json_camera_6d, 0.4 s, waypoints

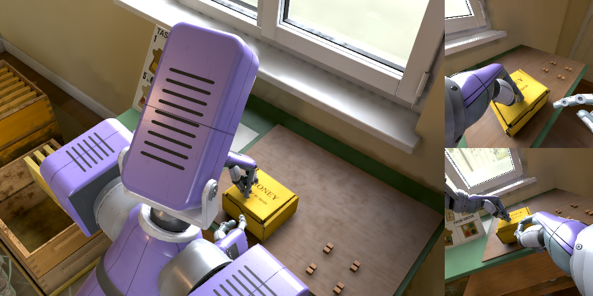R -6 207 1142, -31 -9 95, 92 -28 27, 0, tips 33 78 95, 29 110 121, 5 40 64, -10 37 59. L 65 122 1217, 18 93 34, -93 27 -25, 0, tips 8 -48 122, 18 -46 124, 6 -43 74, -10 -40 66. Base. Camera 1071, 0 -69 -72
{"right": {"position": [-0.006, 0.207, 1.142], "rotation": [-0.243, -0.954, -0.176, 0.919, -0.285, 0.273], "gripper": 0.000, "thumb": [0.033, 0.078, 0.095], "index": [0.029, 0.110, 0.121], "middle": [0.005, 0.040, 0.064], "ring": [-0.010, 0.037, 0.059]}, "left": {"position": [0.065, 0.122, 1.217], "rotation": [0.325, 0.268, -0.907, -0.929, 0.268, -0.254], "gripper": 0.000, "thumb": [0.008, -0.048, 0.122], "index": [0.018, -0.046, 0.124], "middle": [0.006, -0.043, 0.074], "ring": [-0.010, -0.040, 0.066]}, "base": [0.000, 0.000, 0.000]}

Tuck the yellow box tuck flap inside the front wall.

{"right": {"position": [-0.006, 0.207, 1.142], "rotation": [-0.245, -0.954, -0.176, 0.918, -0.286, 0.276], "gripper": 0.000, "thumb": [0.032, 0.078, 0.095], "index": [0.029, 0.110, 0.121], "middle": [0.005, 0.040, 0.064], "ring": [-0.010, 0.037, 0.058]}, "left": {"position": [0.063, 0.131, 1.224], "rotation": [0.326, 0.267, -0.907, -0.929, 0.271, -0.254], "gripper": 0.000, "thumb": [0.015, -0.044, 0.124], "index": [0.017, -0.051, 0.126], "middle": [0.006, -0.043, 0.074], "ring": [-0.010, -0.040, 0.066]}, "base": [-0.001, 0.000, 0.000]}
